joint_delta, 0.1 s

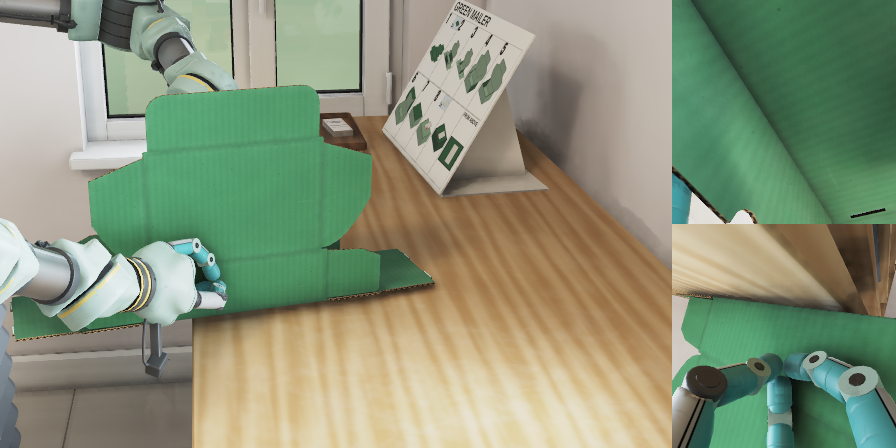R joints 71 57 -112 113 107 15 -121, 496 -126 839, 53 77 -35, -73 63 27, 4, tips 0 -10 147, 8 4 146, -11 2 145. L joints 82 16 -100 89 -127 97 -33, 497 46 798, -2 6 -100, 21 -97 -6, 99, tips 0 96 140, 30 -18 150, -35 -21 146. Torso joints 331. Base. Camera 494 -1341 1355, 12 93 -34, 99 -13 0

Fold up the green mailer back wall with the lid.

R611453382507617529373506t500500500i500501500m495511505 L501495496496500504499500t500500500i500500500m499501501 B500500500
